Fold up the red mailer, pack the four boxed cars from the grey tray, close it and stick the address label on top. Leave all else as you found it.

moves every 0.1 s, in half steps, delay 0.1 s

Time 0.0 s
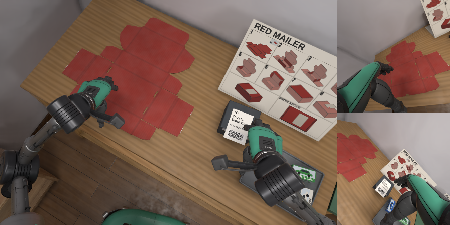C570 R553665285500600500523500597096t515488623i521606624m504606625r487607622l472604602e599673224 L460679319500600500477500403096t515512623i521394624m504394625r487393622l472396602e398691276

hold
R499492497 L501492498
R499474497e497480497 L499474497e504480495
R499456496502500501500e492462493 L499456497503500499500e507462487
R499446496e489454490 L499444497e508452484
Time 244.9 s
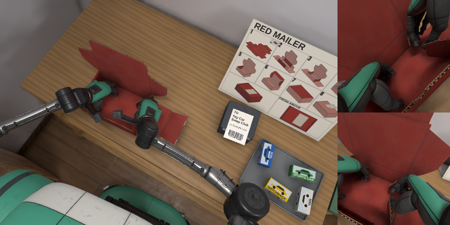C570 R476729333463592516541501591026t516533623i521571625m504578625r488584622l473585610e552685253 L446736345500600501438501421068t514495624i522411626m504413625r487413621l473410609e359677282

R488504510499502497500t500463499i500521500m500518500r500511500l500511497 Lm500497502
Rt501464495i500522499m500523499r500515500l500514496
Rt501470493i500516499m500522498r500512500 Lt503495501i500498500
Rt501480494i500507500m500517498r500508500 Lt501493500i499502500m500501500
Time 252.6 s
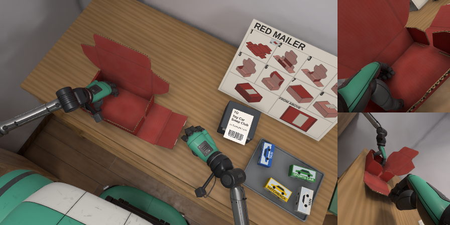C570 R521727306472581551439444556000t514549621i521551626m502548624r488550622l473553610e558709188 L446736345500600500438500421067t514496624i521412625m504414624r487413621l473410609e360678282

R483550511508496503500
R464526523505496504500
R452506532503492503500
R450496537505486504500t507529482i497477488
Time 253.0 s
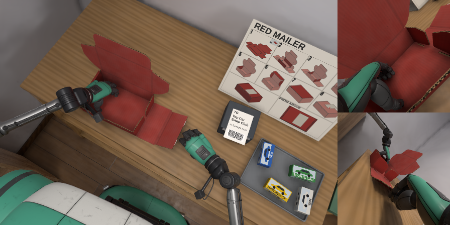C570 R516734308468578554439439551000t513549621i521551626m502548624r488550622l473553610e553713191 L446736345500600500438500421067t514496624i521412625m504414624r487413621l473410609e360678282

R450484539507480505500t505521488i498484492m502496497r500502500l500501500
R450476539506478506500t503505498i499494497m502501499r500503500l500502500
R455474537506480506500t501487503i499507500m501512502r499509500l501506500
R464474534506482508500t501490503i499502500m500506501r500503500l500504500
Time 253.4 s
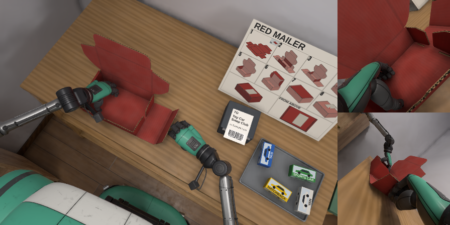C570 R505729316457573553435434539000t515547622i522554626m504551624r487554622l473555610e550715202 L446736345500600500438500421067t513496624i521412625m504414624r487413621l473410609e360678282

R470474532506482508500t500486503i499506500m500512502r500507500l500508500
R471472532504482506500t500495501i500504500m501507501r500502500l499503500
R467470533502484501500t500492500i500513501m501513501r500507500l500506499
R463466533500486500500t500489500i500521501m501517500r500509500l501508500
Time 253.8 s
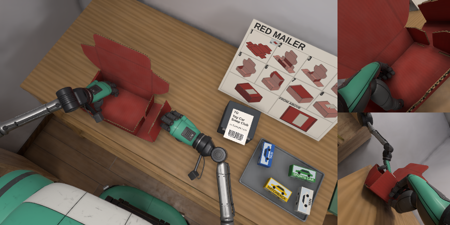C570 R500724320448570550434430529006t515535624i521553623m504560625r487559622l473561610e548715212 L446736345500600501438500421067t513496624i520412625m504414624r487413621l473410609e360678282

R460466535499486497500t500485500i500526501m501519499r500515500l499514500
R459466536499488497500t500488500i499526500m500509500r500510500l500511500
R459474532499492497500i499519499m499501500r500507500l500508500
R458482528l500503500
